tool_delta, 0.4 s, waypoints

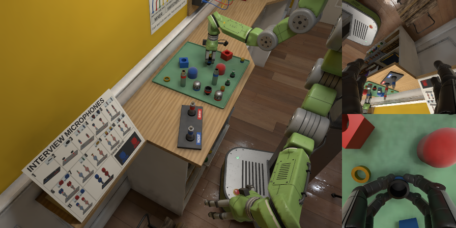R 236 907 1211, 0 100 0, -12 0 -99, 14, tips 19 -14 145, 18 16 145, -18 14 145, -18 -18 146. L 193 765 295, -18 87 47, -94 0 -35, 126, tips 18 74 147, 18 -74 147, -18 -74 147, -18 74 147. Base. Camera 946, 0 76 65, 100 0 0

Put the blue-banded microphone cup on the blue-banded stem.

R500500483500500500486t500512495i500479491m500482492r500523490 L500500500 B500500500
